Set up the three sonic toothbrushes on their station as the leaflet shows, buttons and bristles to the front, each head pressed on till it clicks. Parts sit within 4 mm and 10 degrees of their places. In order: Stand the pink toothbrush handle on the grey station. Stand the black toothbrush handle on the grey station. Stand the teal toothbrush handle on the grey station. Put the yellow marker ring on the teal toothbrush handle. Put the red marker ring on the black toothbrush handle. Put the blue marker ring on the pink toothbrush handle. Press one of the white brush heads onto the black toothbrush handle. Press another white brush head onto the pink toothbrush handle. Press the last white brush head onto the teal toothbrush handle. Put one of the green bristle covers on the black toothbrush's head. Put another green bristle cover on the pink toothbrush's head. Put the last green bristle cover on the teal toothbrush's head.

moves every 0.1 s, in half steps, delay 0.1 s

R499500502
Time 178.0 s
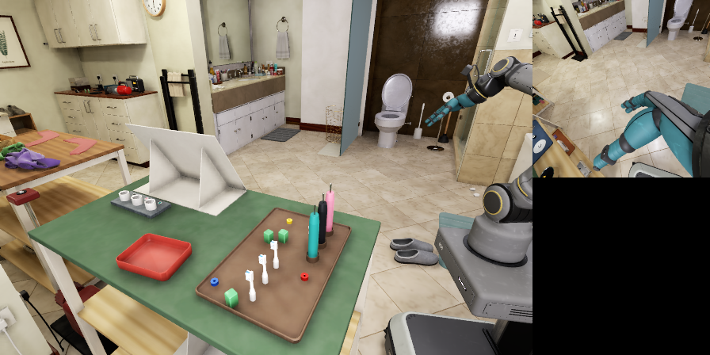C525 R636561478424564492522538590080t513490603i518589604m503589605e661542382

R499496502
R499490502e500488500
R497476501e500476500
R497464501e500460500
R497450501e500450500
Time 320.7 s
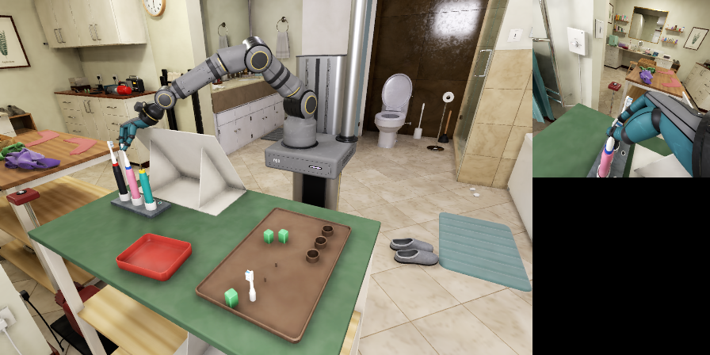C525 R380570462470583453413496549001t517528605i513546606m506538553e490506486

R499508497
R499502497
hold
hold
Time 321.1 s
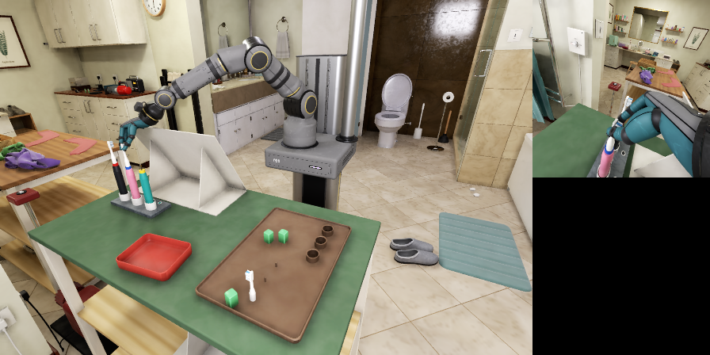C525 R380570462470583453413496549001t516528605i513546606m506538553e490506486

hold
R500504500501494498500
R498502499501490498500t497520492i504478490
R497502501500486500500
R498502499500486500500
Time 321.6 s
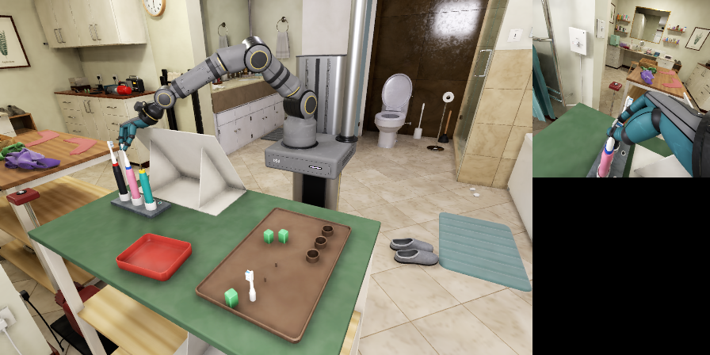C525 R380570462471583453412496547001t516528605i513546606m506538553e490506487

hold
hold
hold
R499502497498498499500
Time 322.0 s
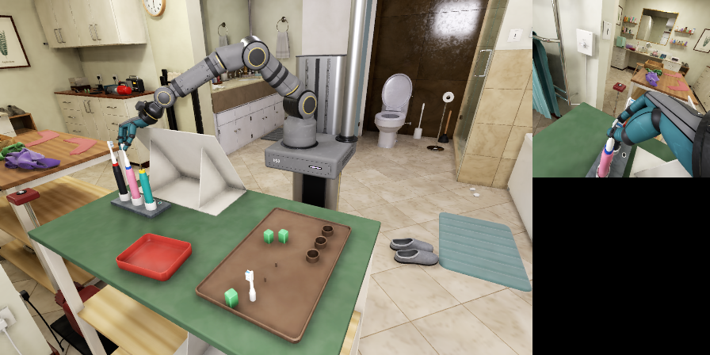C525 R380570462474583451409496542001t515528605i514546606m506538553e488505491

hold
hold
hold
R500504500
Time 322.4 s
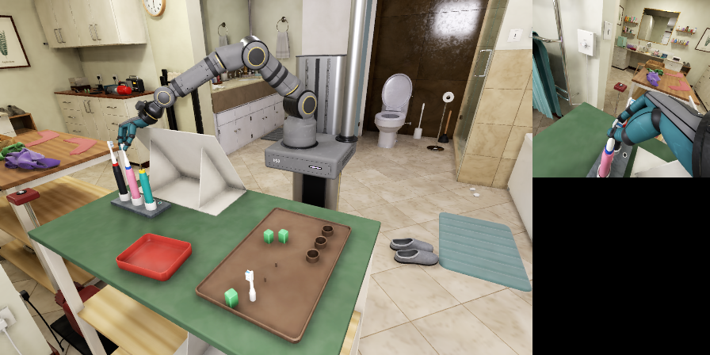C525 R380570462474583451409496541001t515528605i514546606m506538553e488505492

hold
Rt499510497i502488496
Rt501500500i500499500
Rt500499500i500501500
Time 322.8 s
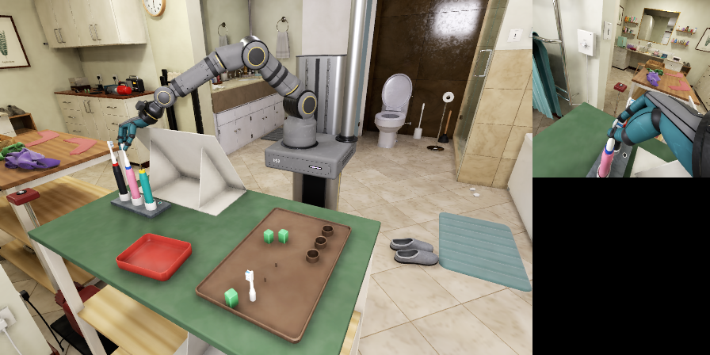C525 R380570462474583450409496541001t514528605i514546606m506538553e488505492

Rt499498500i499501500
Ri500502499
Rt499498499i499503499
Rt499493499i499511498m500499504
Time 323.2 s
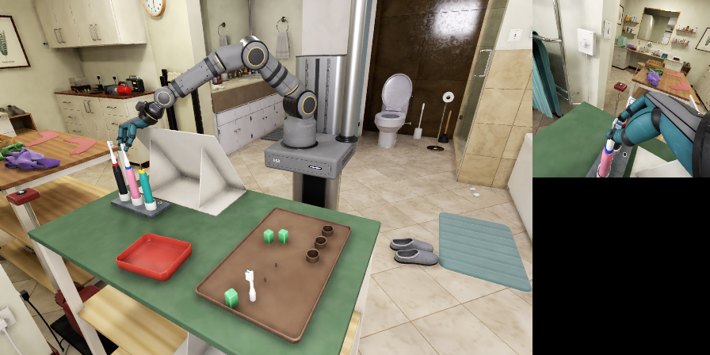C525 R380571462474583451409497541005t515525605i514548606m506538553e488505492

Rt499492499i499511499m500499503
Rt499494500i499508500m500499507
Rt499499500
R500492500m500500505
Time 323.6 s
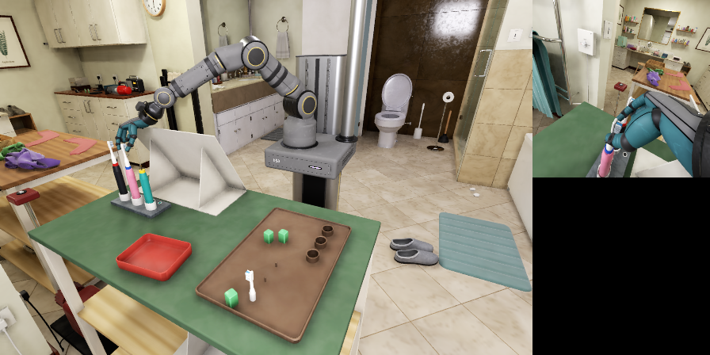C525 R380571462474583450409497541016t513518604i513559605m506537556e488505492

R502484501m499500503
R506460497500498500500i500499500
R515434492500496500500t500501500m500500502
R534410480500490500500
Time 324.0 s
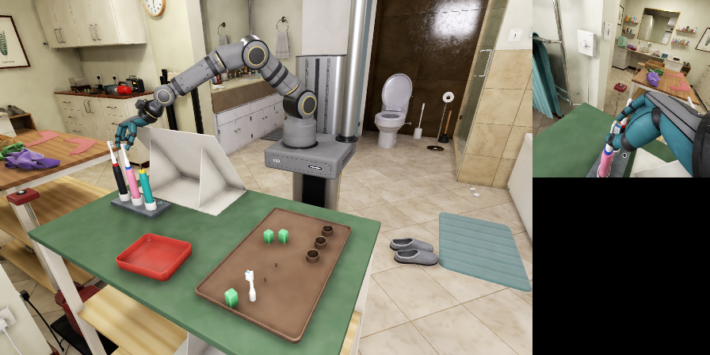C525 R380568462475583450409497541016t513519604i513559605m505536561e488504492

R553400465501484498500
R573406444501474498500
R586422428501466498500
R595446417500458500500
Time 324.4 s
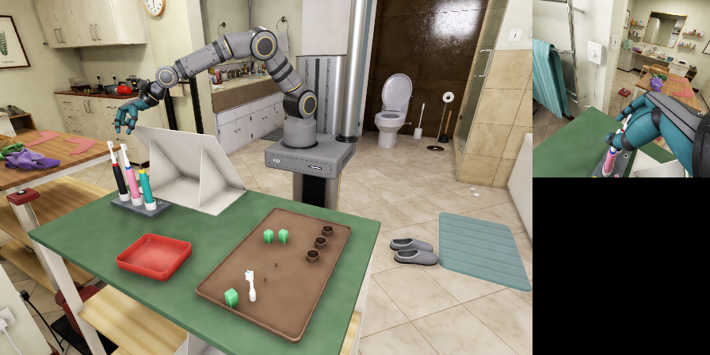C525 R387553457479583449406497534015t513520604i513559605m506536563e496497495

R599466413500454500500
R602486407501452498500
R601502405499450497500
R601518402499450497500
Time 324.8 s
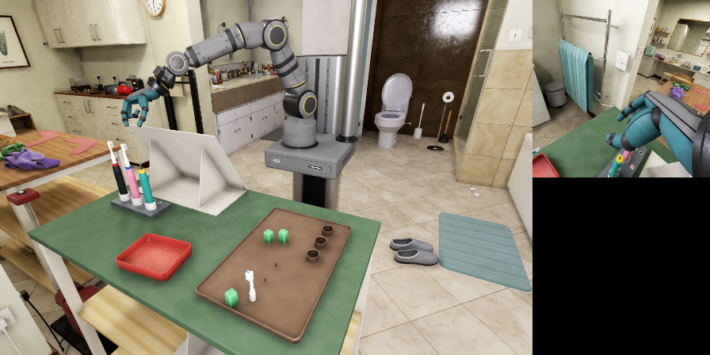C525 R401546445489583445401496514015t513520604i513559605m506536563e504492499

R598528403499450497500
R596536402501452498500
R595544404501452498500
R592550404499452497500
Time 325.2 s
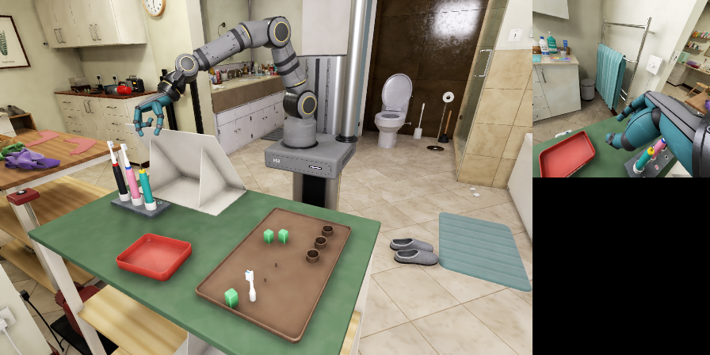C525 R421550427508583445402498482015t513520604i513559605m506536563e505491501

R590556405499454497500
R587560406499454497500
R587562406500456500500
R584564407500456500500
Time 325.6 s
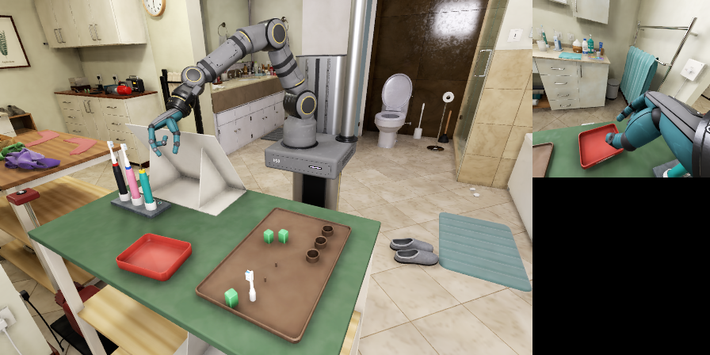C525 R436559412522583450410499457015t513520604i513559605m506536563e501493499

R584568407499458497500
R582570408499458497500
R582572408499460497500
R580574407500460500500
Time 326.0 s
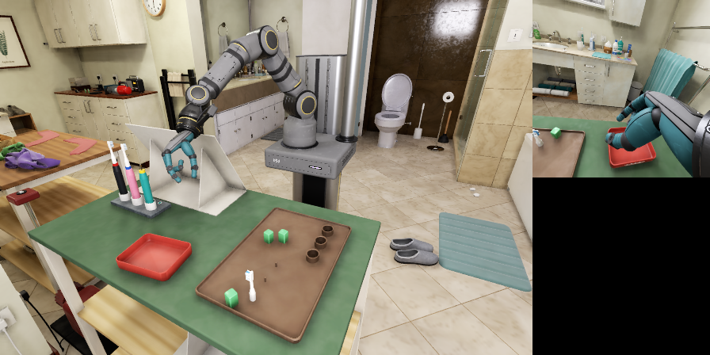C525 R450570397535583457423499437015t513520604i513559605m506536563e494499493

R580576407500460500500
R578578406500462500500
R577578408500466500500
R574578408500474500500
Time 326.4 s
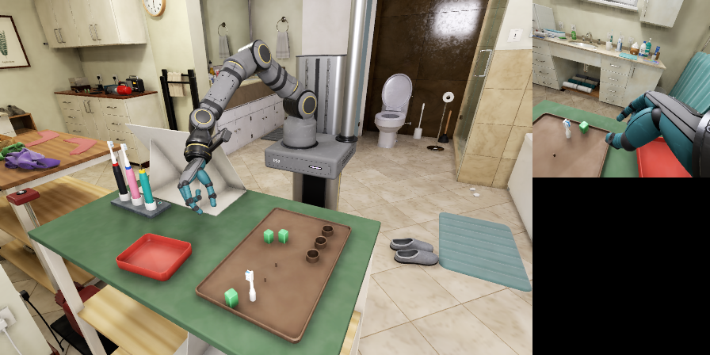C525 R464582382544583466439500421015t513520604i513559605m506536563e489510483

R572576412500480500500
R565570421500486500500
R554558438
R537544456
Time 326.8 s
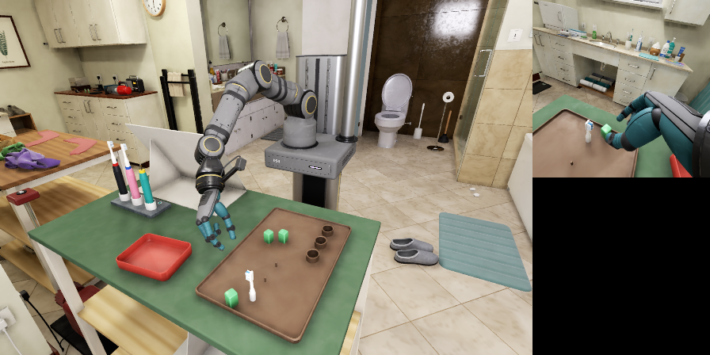C525 R476595367548583473451500413015t513520604i513559605m506536563e490524470

R520526475
R511514488
hold
hold
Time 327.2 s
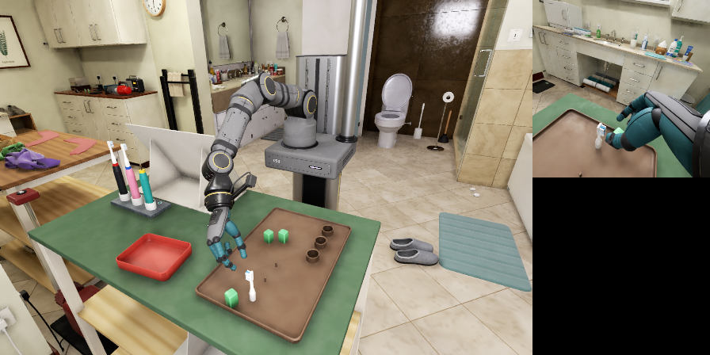C525 R481601361549583474452500412015t513520604i513559605m506536563e492530465

hold
hold
R505504496498500499500
R511512492
R524528486
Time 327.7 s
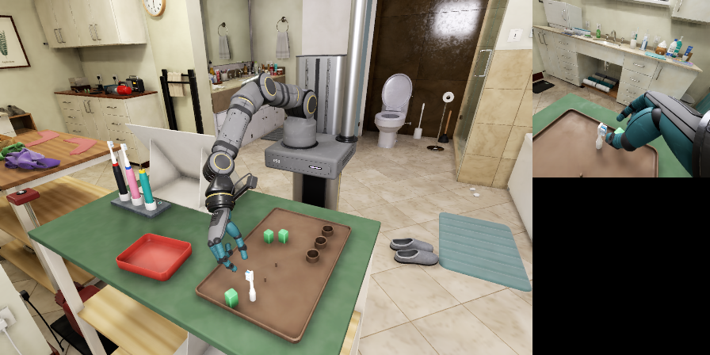C525 R481601361548583473452500412015t513520604i513559605m506536563e492530465

R532538483
R531536485
R522526489
R512512495498500499500
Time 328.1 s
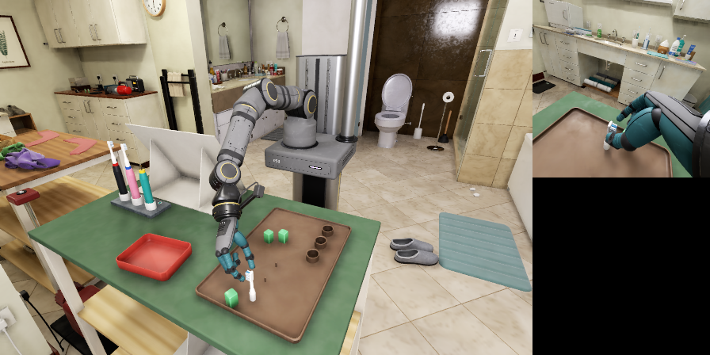C525 R486606359549583473452500412015t513520604i513559605m506536563e494534463

R504506497
hold
hold
hold
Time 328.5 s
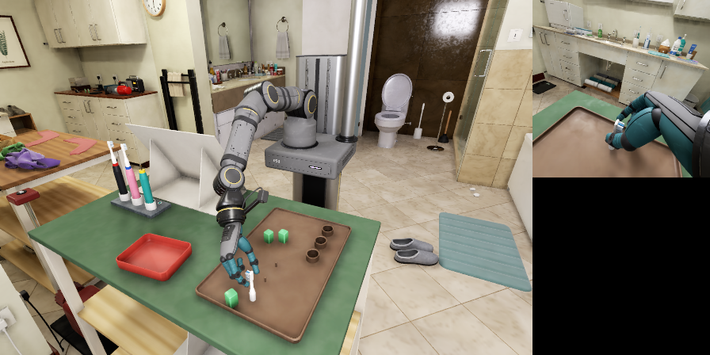C525 R487608358549583473452500412015t513520604i513559605m506536563e494536462

R499498502t500502500i500497500
Rt500504500i500495500
Rt500504500i500495500
Rt499504500i500494500
Rt500504500i501494500
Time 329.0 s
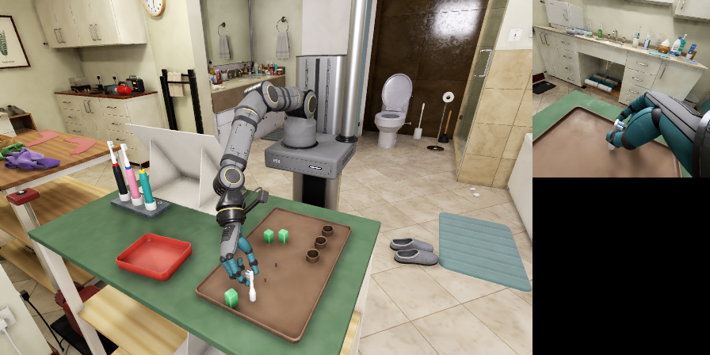C525 R487608358549583473452500412010t513523604i513555605m506536563e494536462

Ri501494500
Rt500504500i501494500
Rt500504500i501494500
Rt500503499i500496498
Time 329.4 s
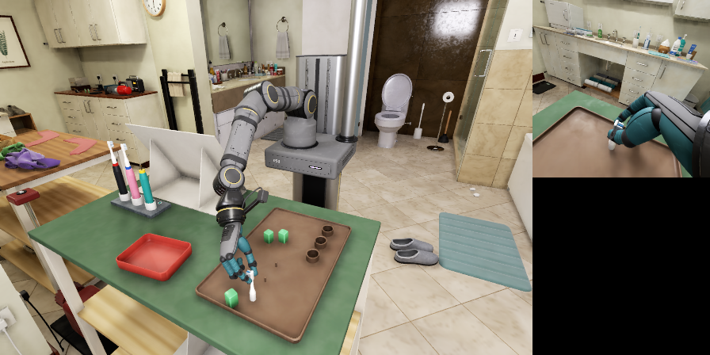C525 R487608358549583473452500412004t513526604i513549606m506536563e494536462

Rt501510497i502490496m500500498
Rt502517494i503484492m500500497
Rt502519493i503482492
R499498502t502519493i502482492m500500497
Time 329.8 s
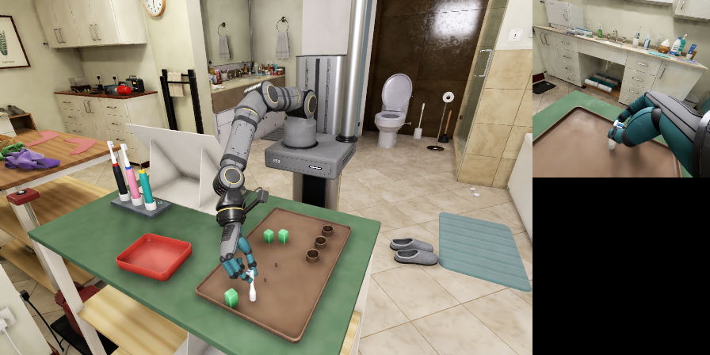C525 R487608358549583473452500412001t513527604i515547605m506537561e494536462

R497488501m500500497
R497476501
R493452505m500500497
R489430512500502500500
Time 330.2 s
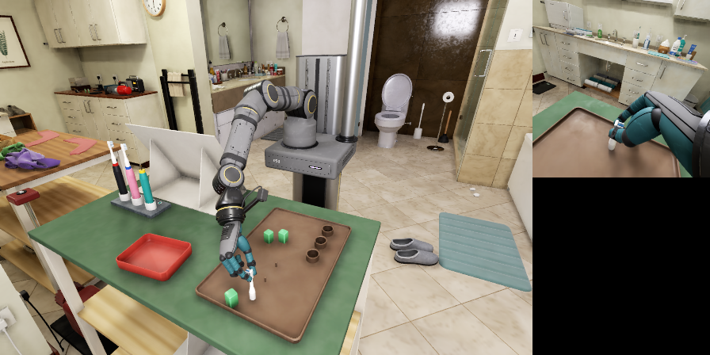C525 R487607358549583473452499412001t512528604i513547605m506537558e494535462

R472406526500506500500
R458390541500512500500m500500498
R443384556500522500500
R434384567502530501500
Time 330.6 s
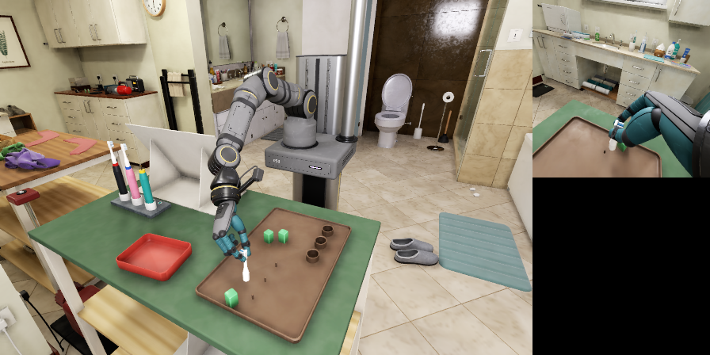C525 R484594361548583471449499414001t512528604i513547605m506537556e494524466

R430390576502538501500m500501498
R427396581503544499500
R422402585501548498500
R420408589502550501500
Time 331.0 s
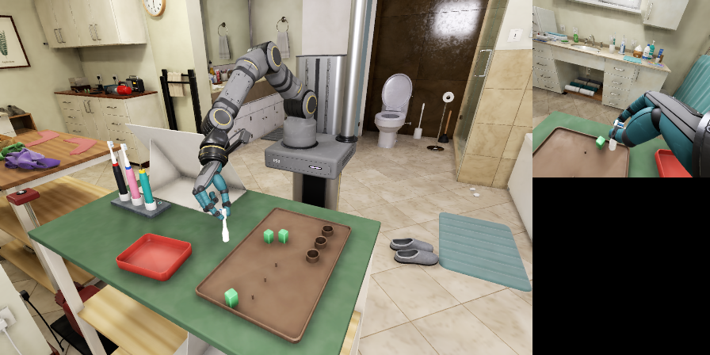C525 R473575372541583463434499425001t512528604i513547605m506538553e498508477

R418414592502550501500
R417418596502550501500
R413426598500552500500
R410432599500552500500
